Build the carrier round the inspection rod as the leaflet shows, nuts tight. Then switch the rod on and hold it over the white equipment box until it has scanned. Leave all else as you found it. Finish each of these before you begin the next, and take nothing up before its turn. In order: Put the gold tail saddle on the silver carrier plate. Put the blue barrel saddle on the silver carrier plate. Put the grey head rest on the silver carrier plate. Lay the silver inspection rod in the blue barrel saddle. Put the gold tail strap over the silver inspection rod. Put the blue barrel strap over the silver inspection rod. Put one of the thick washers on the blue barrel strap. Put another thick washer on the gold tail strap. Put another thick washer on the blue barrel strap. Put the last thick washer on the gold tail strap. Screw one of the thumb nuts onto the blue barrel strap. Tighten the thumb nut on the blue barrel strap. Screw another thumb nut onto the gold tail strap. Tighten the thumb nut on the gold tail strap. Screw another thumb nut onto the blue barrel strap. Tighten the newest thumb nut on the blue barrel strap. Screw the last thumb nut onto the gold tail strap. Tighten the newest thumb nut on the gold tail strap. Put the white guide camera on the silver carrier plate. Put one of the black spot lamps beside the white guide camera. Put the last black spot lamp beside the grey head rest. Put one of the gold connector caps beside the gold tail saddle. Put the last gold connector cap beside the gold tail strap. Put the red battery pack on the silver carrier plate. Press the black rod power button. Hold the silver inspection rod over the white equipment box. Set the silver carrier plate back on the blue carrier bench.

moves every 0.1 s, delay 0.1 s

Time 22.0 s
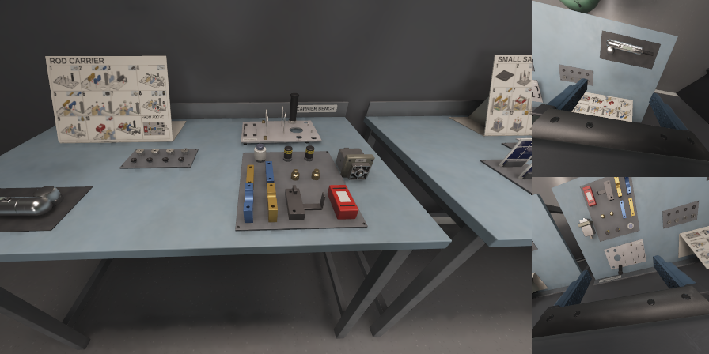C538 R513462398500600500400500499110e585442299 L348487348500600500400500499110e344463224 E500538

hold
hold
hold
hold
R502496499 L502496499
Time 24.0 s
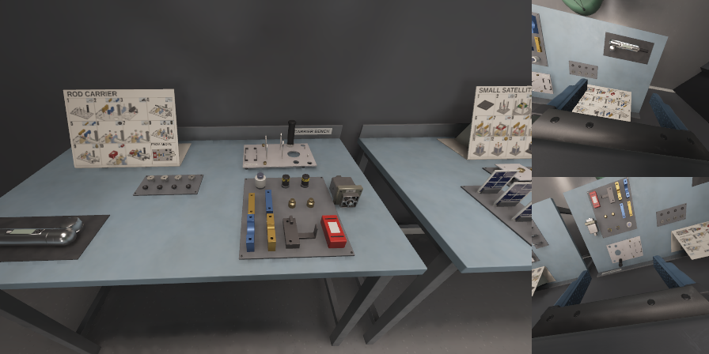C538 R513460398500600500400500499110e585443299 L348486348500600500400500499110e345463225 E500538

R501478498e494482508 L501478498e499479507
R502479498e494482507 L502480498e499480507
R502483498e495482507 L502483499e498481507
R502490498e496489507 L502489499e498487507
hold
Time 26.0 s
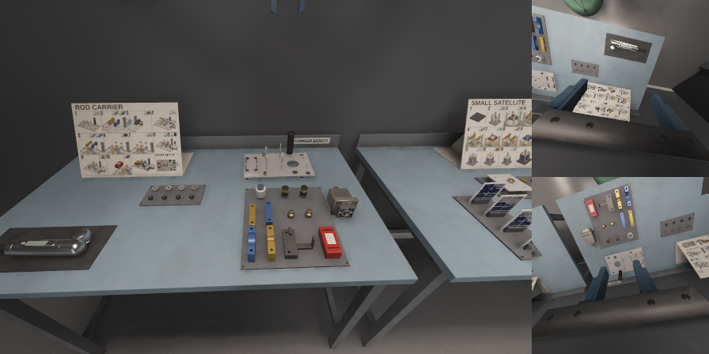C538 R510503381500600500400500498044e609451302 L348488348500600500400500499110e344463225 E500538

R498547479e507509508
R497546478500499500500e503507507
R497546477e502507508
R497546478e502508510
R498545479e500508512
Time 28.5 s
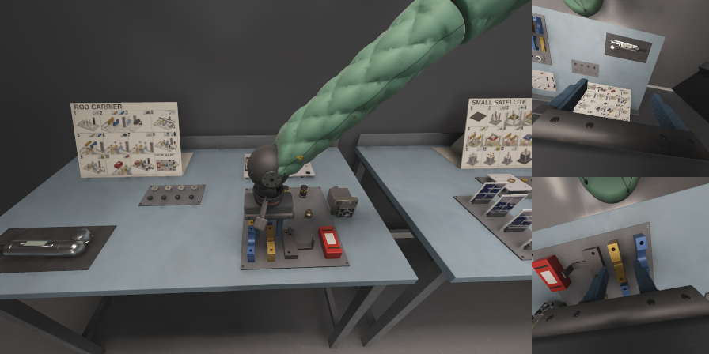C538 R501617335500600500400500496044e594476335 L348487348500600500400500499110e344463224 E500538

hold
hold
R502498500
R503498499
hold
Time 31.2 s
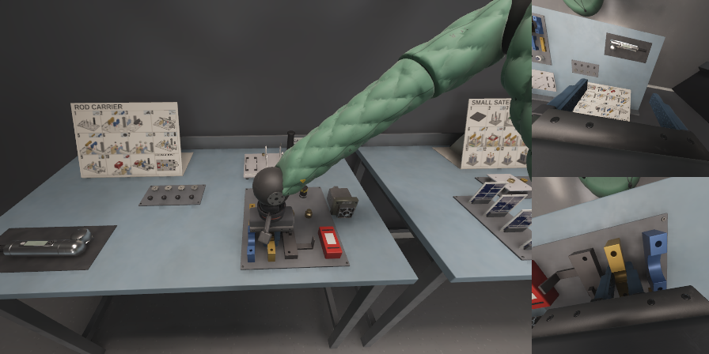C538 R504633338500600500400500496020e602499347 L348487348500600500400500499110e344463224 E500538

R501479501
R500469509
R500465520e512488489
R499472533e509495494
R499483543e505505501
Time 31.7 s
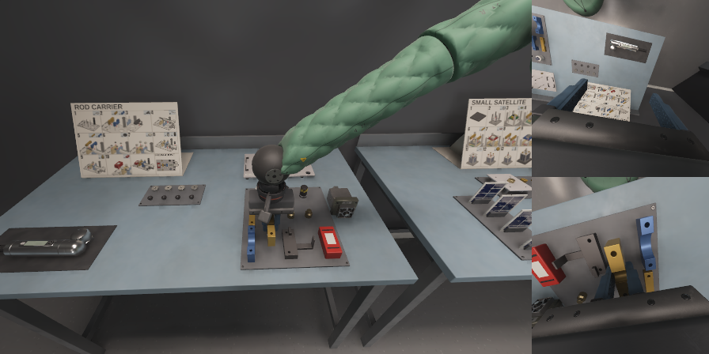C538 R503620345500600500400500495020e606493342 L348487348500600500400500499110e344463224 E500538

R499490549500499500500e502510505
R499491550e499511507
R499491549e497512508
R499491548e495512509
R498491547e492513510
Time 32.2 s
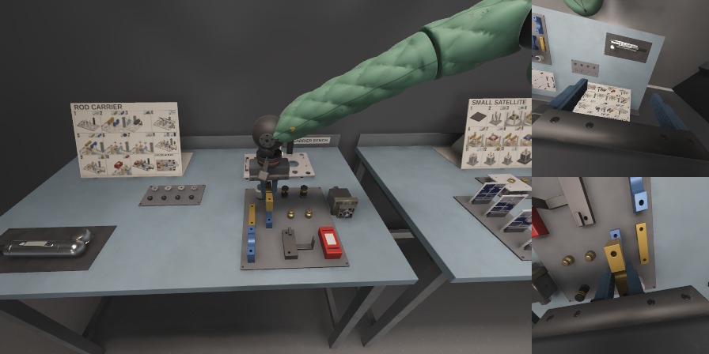C538 R502615371500600499400500495020e609497343 L348488348500600500400500499110e344463224 E500538

R498491549e490513511
R499492550e488514511
R499492550e487515512
R499491549e485516513
R499491548501499501500e483515513
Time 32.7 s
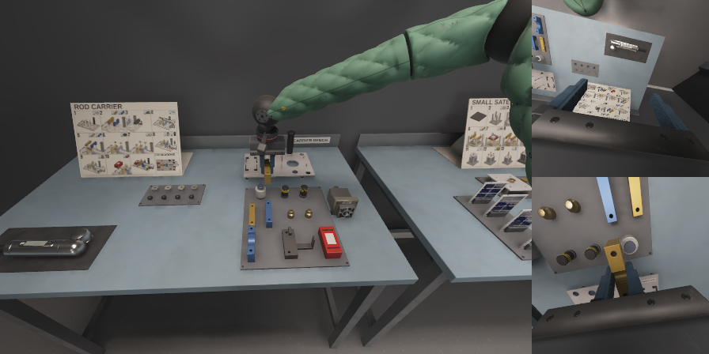C538 R501611399500600499400500495020e605503347 L348487348500600500400500499110e344463224 E500538

R499491548
R498490549
R499491549e475518515
R499492549e472518515
R499493546e472520515
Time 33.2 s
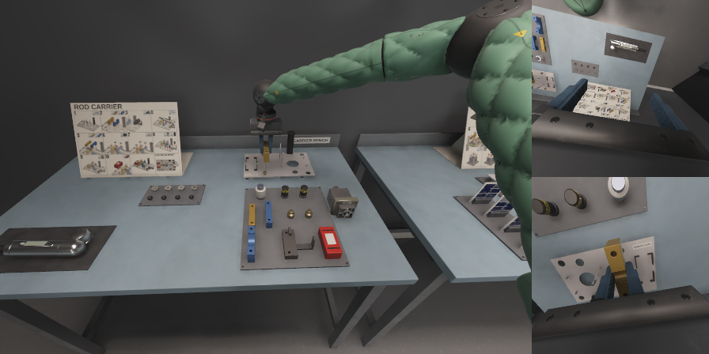C538 R499607426500600499400500494020e597509353 L348487347500600500400500499110e344463223 E500538

R498496540e472521514
R500504527
R501511511
R502508502
R501502499
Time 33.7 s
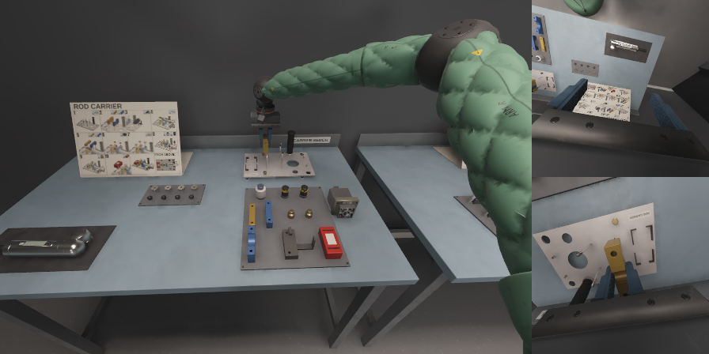C538 R499610441500600499400500494020e589516357 L348487347500600500400500499110e344463223 E500538

hold
hold
hold
hold
hold
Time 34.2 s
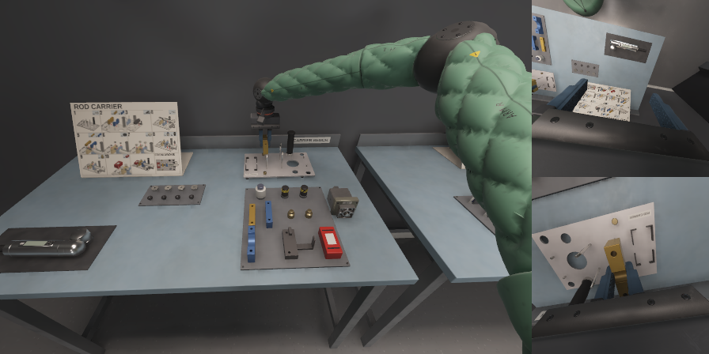C538 R499610441500600500400500494020e588517358 L348487347500600500400500499110e344463223 E500538

R501497498
hold
hold
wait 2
R502499499
R503500500
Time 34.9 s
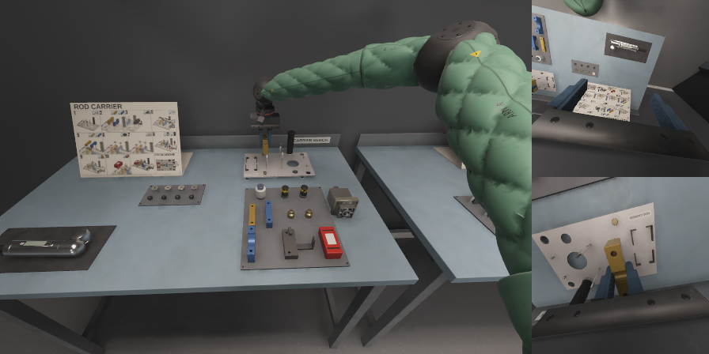C538 R499610441500600500400500494020e588517357 L348487347500600500400500499110e344463223 E500538

R504501501
R504502501
R503502500501500499500
R502502499
R501502499
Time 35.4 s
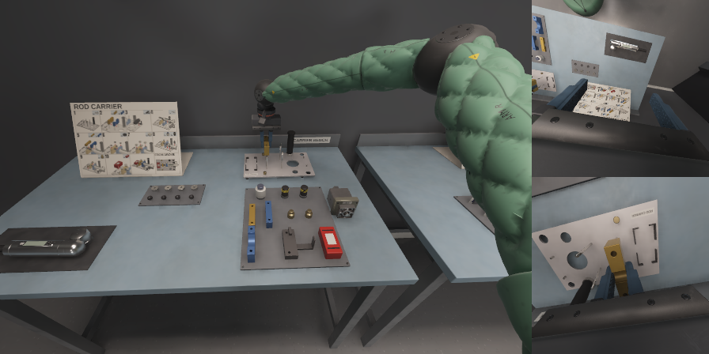C538 R500612442500600500400500494020e588518358 L348487347500600500400500499110e344463223 E500538

R501503499
R501503499
R501503499
R501502498
R501500498
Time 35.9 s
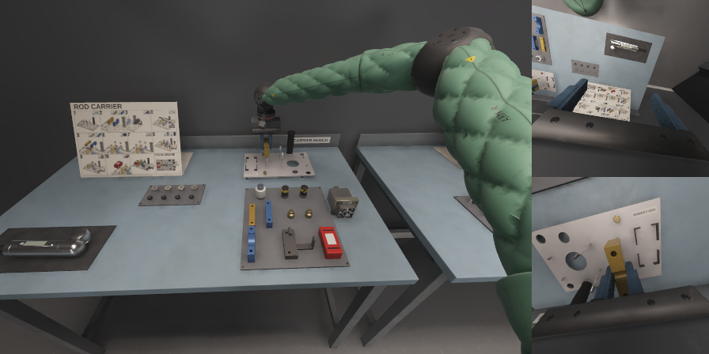C538 R500614442501600500400501494020e588519358 L348487347500600500400500499110e344463223 E500538

hold
hold
R501506499
R501515499
R501522499e490518507
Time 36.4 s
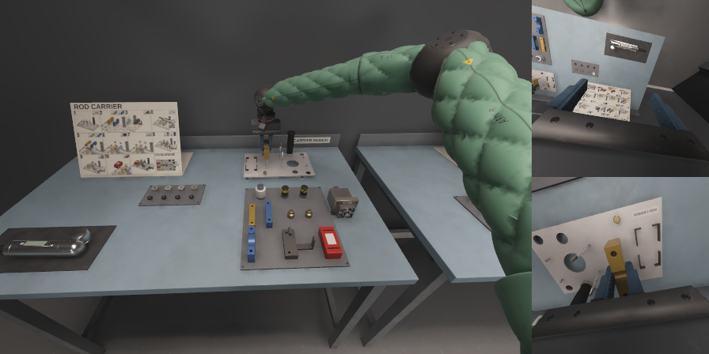C538 R500617442501600501400501494020e588520359 L348487347500600500400500499110e344463223 E500538

R501524499e490519507
R501521499e490519507
R501517498e491517506
R501511499e491514505
R501506499e492512504
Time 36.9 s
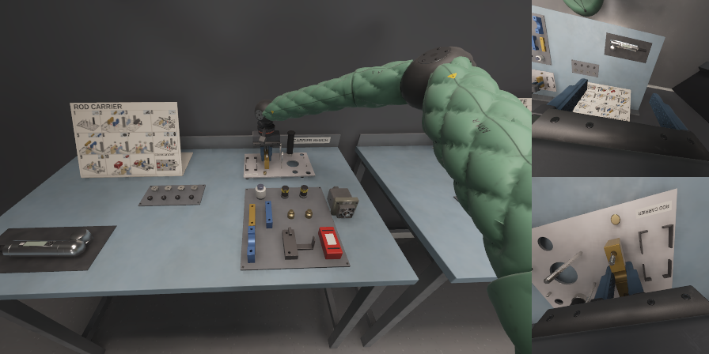C538 R500630441501600500400501494020e587527360 L348488347500600500400500499110e344463223 E500538

R501502499e493510503
Re493508503
hold
hold
R501498499500500500500
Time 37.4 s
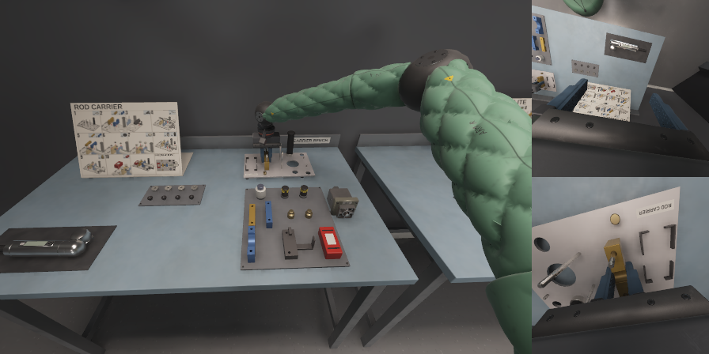C538 R500631442500600500400500494020e586528361 L348488347500600500400500499110e344463223 E500538

hold
hold
hold
R501499499500500500520
hold
R501500498
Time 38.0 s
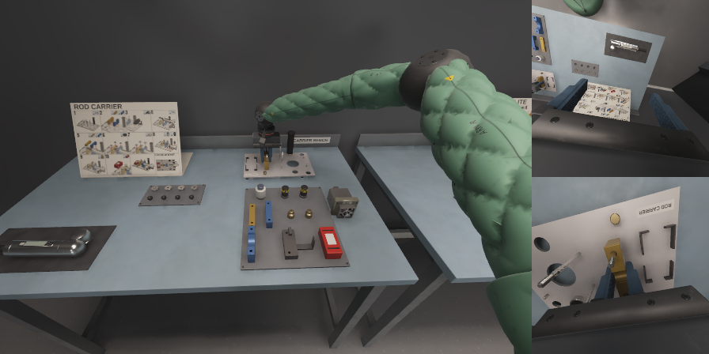C538 R500631442500600500400500494028e586528361 L348487347500600500400500499110e344463223 E500538

hold
hold
hold
hold
R501490499
R501480499
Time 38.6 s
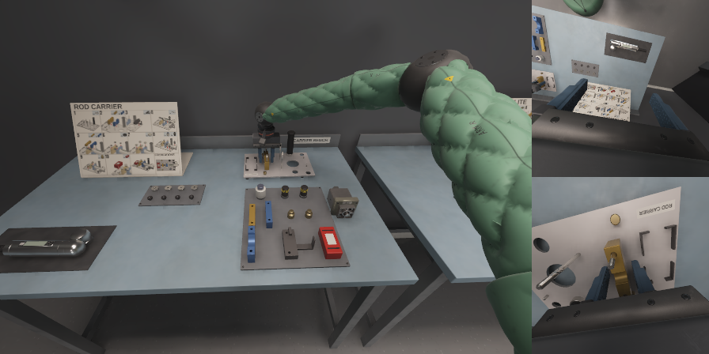C538 R500631442501600500400501494040e586528361 L348487347500600500400500499110e344463223 E500538

R500466496
R500457492501501501504e500480495
R499462477e505478493
R498473461500500500500e510480492
R497488452e510485493
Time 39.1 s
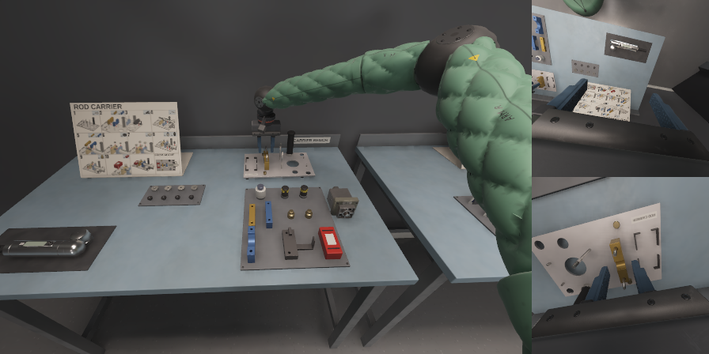C538 R499615437500600501400500495044e590517357 L348488347500600500400500499110e344463223 E500538

R496496448e509487493
R496501446e507490494
R495501446e507490494
R495501447e505491495
R496500445e504489494
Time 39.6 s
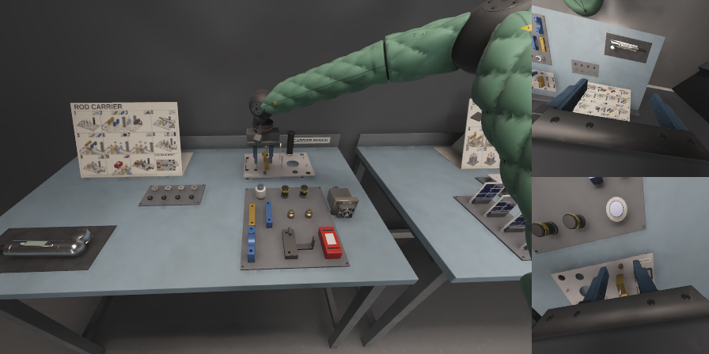C538 R497612410500600501400500494044e598507351 L348488347500600500400500499110e344463223 E500538

R496500446e501491495
R495500446e500492496
R495501446e498492497
R496501447e496491497
R496501448e494492498
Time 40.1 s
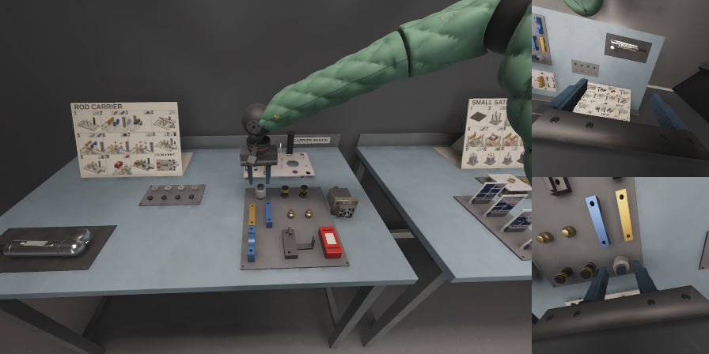C538 R494613381500600501400500494044e601498347 L348487347500600500400500499110e344463224 E500538

R496501446e493492498
R495501446e490492499
R495501446e488492499
R496500449e487492500
R497501452e486494501
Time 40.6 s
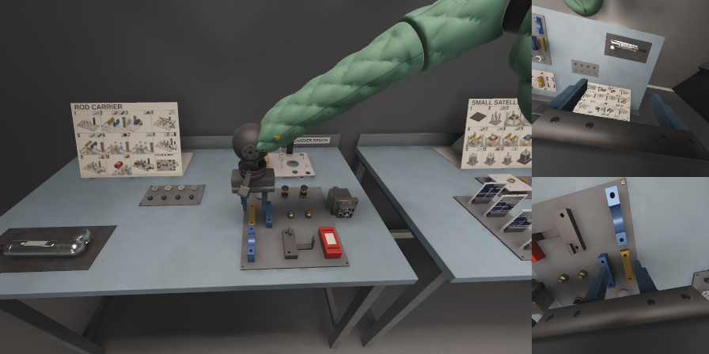C538 R491614352500600501400500494044e597491344 L348487348500600500400500499110e344463224 E500538

R498506464e486499504
R499512480e487506507
R500509492
R501503497
hold
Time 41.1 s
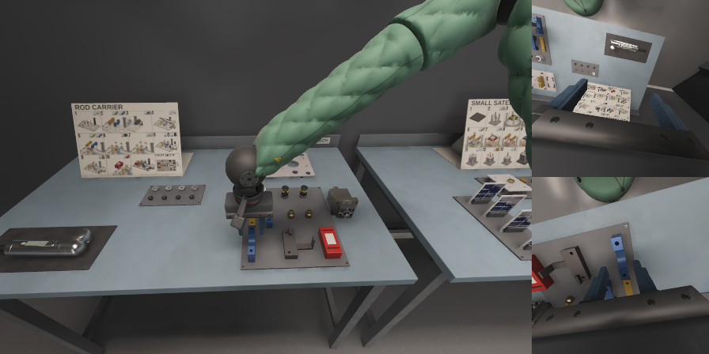C538 R490619337500600501400500494044e592489345 L348488348500600500400500499110e344463224 E500538

R501499499
R500499499
R500507499500501500500
R500517500
R500524500500501500500
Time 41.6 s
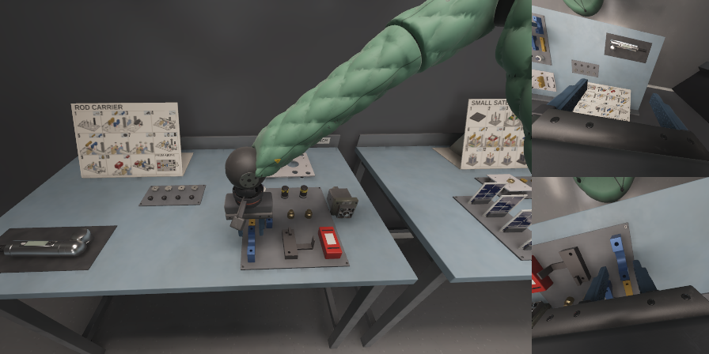C538 R490620337500600500400500495044e591490345 L348488348500600500400500499110e344463224 E500538

R501527500e487519513
R501524499e488516511
R501521498e489516510
R501512498e493511507
Re497506504
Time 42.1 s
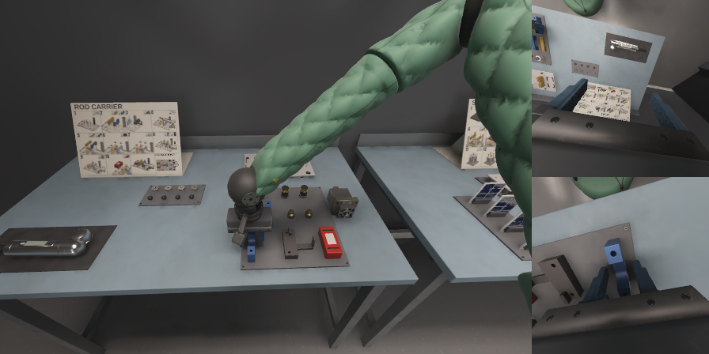C538 R490633337500600500400500496044e586497350 L348488348500600500400500499110e344463224 E500538

R501500499
R501499499500500500460
R501499499500500500460
R501499499500500500460
R501499499500500500480
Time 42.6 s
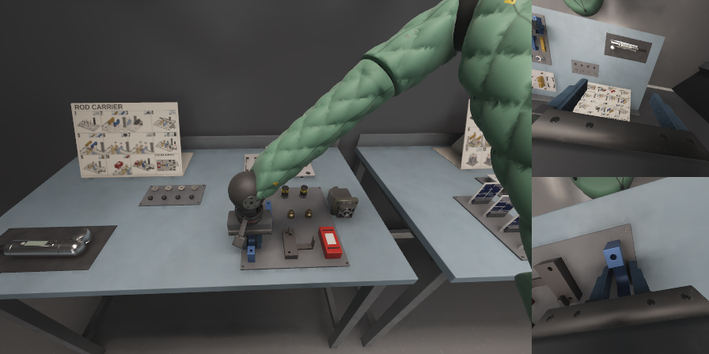C538 R490635337500600500400500496020e585498351 L348488348500600500400500499110e344463224 E500538

hold
hold
R501489500
R502478503
R505471515e517490491
R508470528e522493491
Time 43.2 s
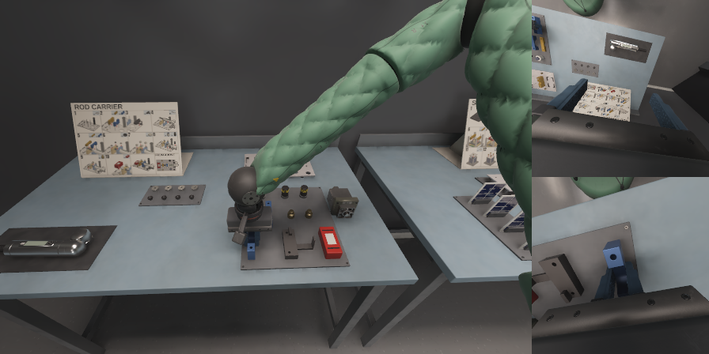C538 R490631338501600500400501496019e588496349 L348488348500600500400500499110e344463224 E500538

R512476540e524501494
R514484548e522508498
R514488551e518511500
R514488551e515511501
R514487550e512511502
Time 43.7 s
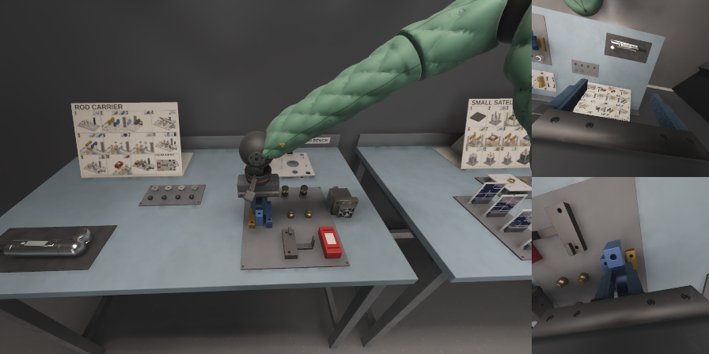C538 R495620360500600500400500496019e600495346 L348487348500600500400500499110e344463224 E500538

R513487549e509511503
R513487550e506512504
R514487550e504512504
R514487551e502514506
R514488549e499513507
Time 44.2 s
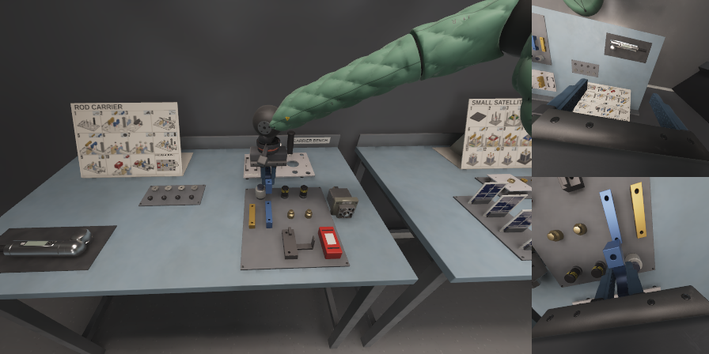C538 R502614388500600500400500496019e607500346 L348487347500600500400500499110e344463224 E500538

R514487550501499500500e496513508
R514487550e493514509
R513488548e490514510
R513488549e488515511
R514487550e486516512
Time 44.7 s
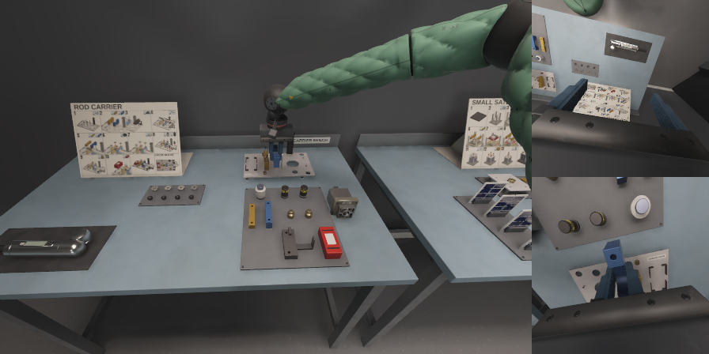C538 R509608415500600500400500495019e607506348 L348488347500600500400500499110e344463223 E500538

R514489548e484518513
R513494544e482518513
R510501535e482520513
R506510521e485520512
R503515508e489516509
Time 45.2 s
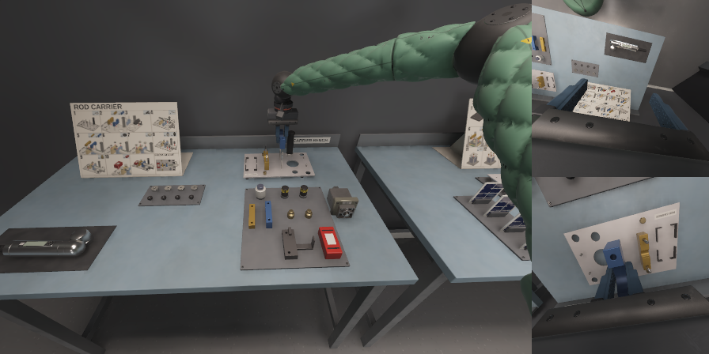C538 R515605440500600500400500495019e601513353 L348487347500600500400500499110e344463223 E500538

R502510501
R501502498
hold
hold
hold
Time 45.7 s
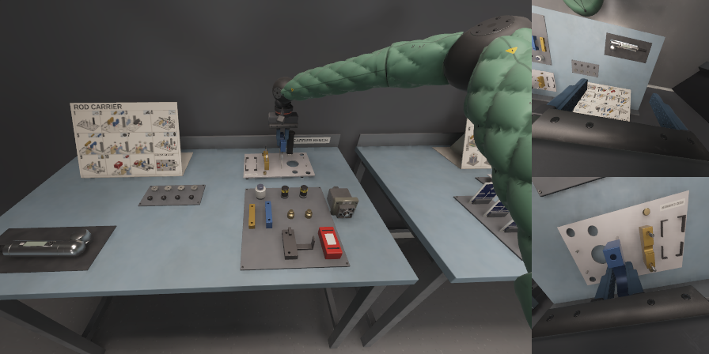C538 R516610442500600500400500495019e600515354 L348487347500600500400500499110e344463223 E500538

R500500499499499501500
R500502499
R501504499
R501504499
R501503499
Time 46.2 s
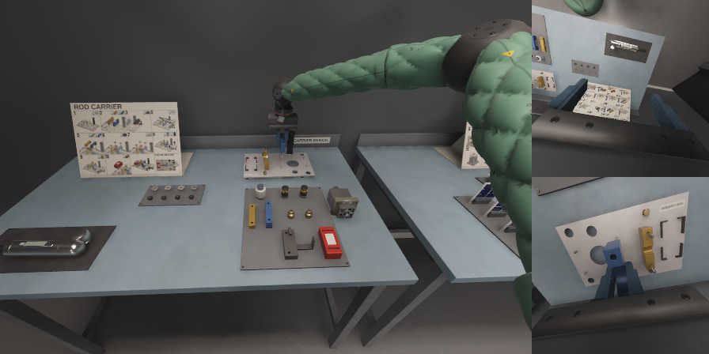C538 R516611442500600499400500494019e600517354 L348488347500600500400500499110e344463223 E500538

R501503499
R501504498
R501503498
R501501499
hold
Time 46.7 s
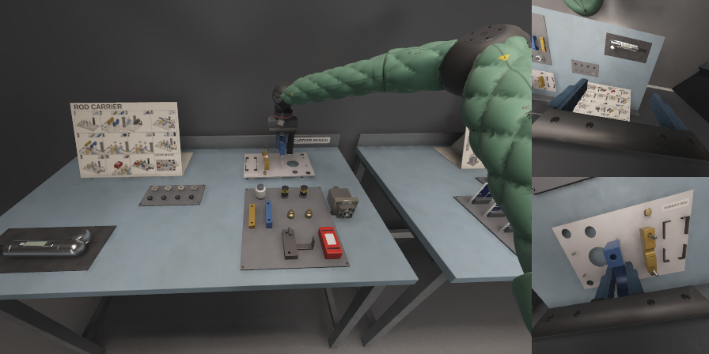C538 R516614442500600499400500494019e600518355 L348488347500600500400500499110e344463223 E500538

hold
hold
hold
R501507499
R501518499
R501526499e490518508
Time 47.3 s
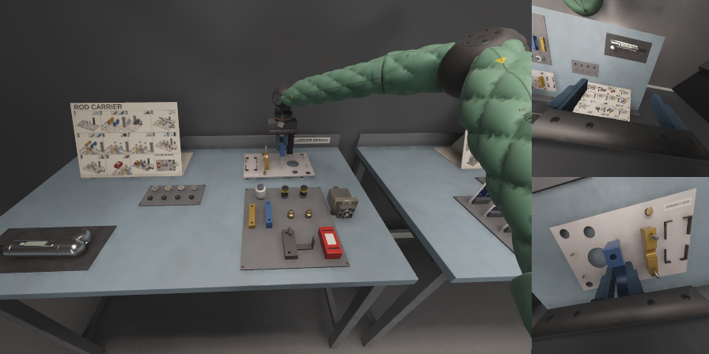C538 R516617443500600499400500494019e600519355 L348487347500600500400500499110e344463223 E500538

R501528499
R501526498
R501521499501500500500
R501514499
R501508498
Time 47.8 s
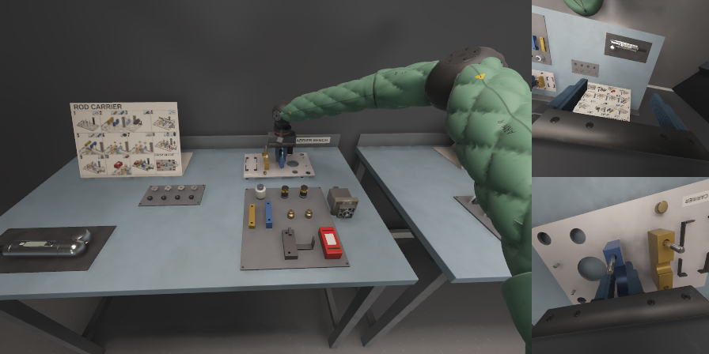C538 R516631442500600500400500494019e598526357 L348488347500600500400500499110e344463223 E500538

R501503499
hold
hold
hold
R501499499
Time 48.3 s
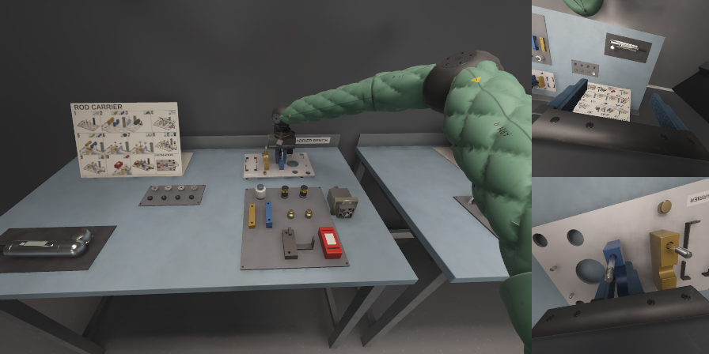C538 R516633443500600500400500494019e598528358 L348488347500600500400500499110e344463223 E500538

hold
hold
hold
R501498499
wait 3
R501499499500500500521
hold
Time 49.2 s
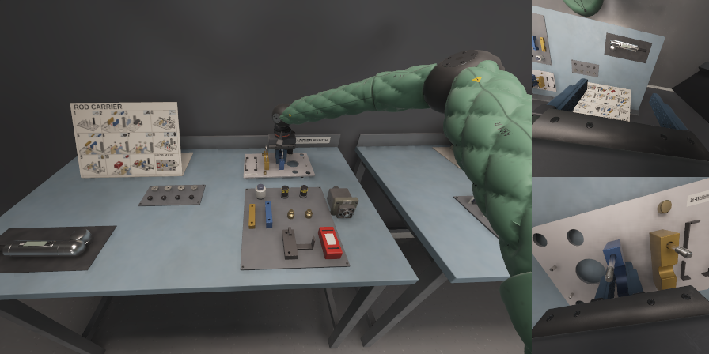C538 R516633442500600500400500494019e598528358 L348488347500600500400500499110e344463223 E500538

R501500499
hold
hold
hold
R501496499
R501487499
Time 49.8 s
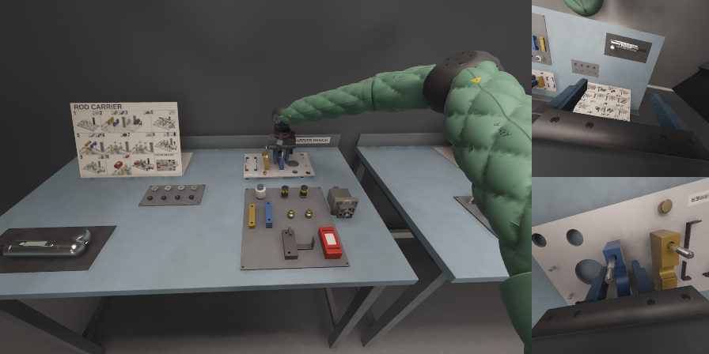C538 R516633442500600500400500494040e598528358 L348488347500600500400500499110e344463223 E500538

R501475499
R501462497
R501454492500500500520e500481495
R501459478e506477491
R501469463e514478488
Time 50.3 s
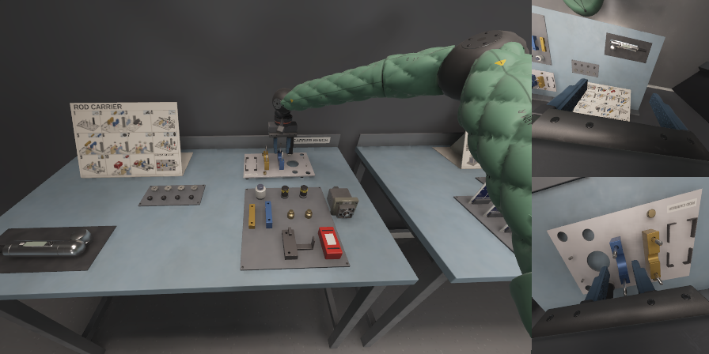C538 R516616440500600500400500494040e600520355 L348488347500600500400500499110e344463223 E500538

R502484452e518484488
R501494446e518487488
R502501445e516490489
R501502445e514490490
R501501444e513490490
